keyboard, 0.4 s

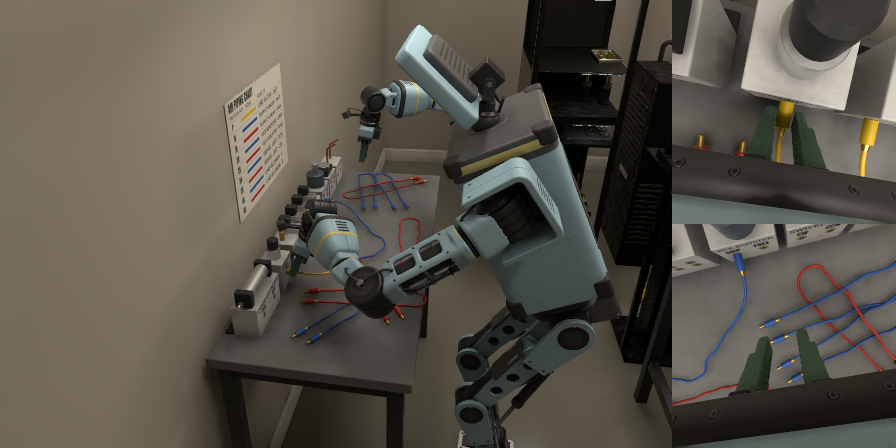R 65 728 1809, -17 98 4, 20 0 98, 28. L -153 868 1321, -41 91 9, 21 0 98, 19. Base. Camera 916, -2 48 88, 100 4 0

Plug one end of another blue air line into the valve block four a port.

R> f10 s2 q20 j3 L> d2 r4 z10
